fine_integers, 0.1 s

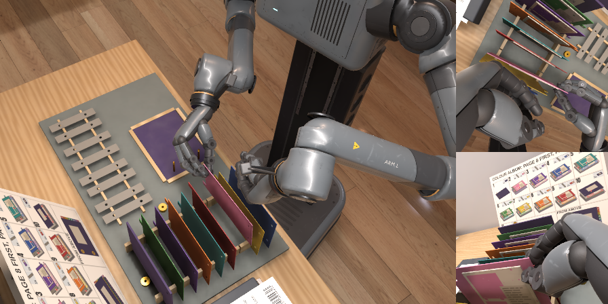R 445 2 160, 34 80 -50, 93 -36 4, 0, tips 17 41 123, 24 53 125, 6 52 124, -13 47 120. L 432 85 257, -50 -79 -36, -34 -20 92, 5, tips 17 -36 124, 24 -58 124, 6 -58 124, -14 -58 121. Camera 903 357 1091, -47 -31 -83, -63 77 6
44541,160,16011,-19152,-13425,-11421,0,1678,4124,12272,2402,5319,12482,560,5249,12425,-1255,4671,11998,43199,8523,25726,18131,-7022,-2528,542,1674,-3582,12356,2446,-5762,12427,560,-5786,12447,-1354,-5792,12128

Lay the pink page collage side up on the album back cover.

43613,-3006,16502,-19139,-13416,-11425,0,2225,7120,10765,2198,3366,11542,560,4320,11883,-1259,4322,11840,43189,8480,25718,18137,-7023,-2529,545,1735,-3645,12322,2430,-5703,12448,560,-5804,12455,-1390,-5783,12131
